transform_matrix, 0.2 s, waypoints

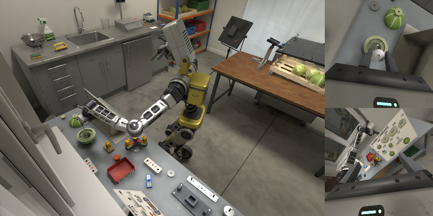R 285 -50 484, 38 78 -50, 67 -60 -43, 110. L 556 468 201, 50 -8 -86, -14 -99 1, 35. Base. Camera -191 1048 1041, 26 -71 -65, -93 -38 4
right matrix: 0.637 0.672 0.379 0.285 0.170 -0.602 0.781 -0.050 0.752 -0.433 -0.497 0.484; gripper: 0.110
left matrix: 0.855 -0.144 0.498 0.556 -0.120 -0.990 -0.079 0.468 0.504 0.008 -0.864 0.201; gripper: 0.035
base: 0.000 0.000 0.000

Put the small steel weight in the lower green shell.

right matrix: 0.637 0.672 0.379 0.285 0.170 -0.601 0.781 -0.050 0.752 -0.433 -0.497 0.484
left matrix: 0.854 -0.145 0.500 0.559 -0.123 -0.989 -0.077 0.478 0.506 0.004 -0.863 0.173; gripper: 0.025
base: -0.001 0.000 0.000
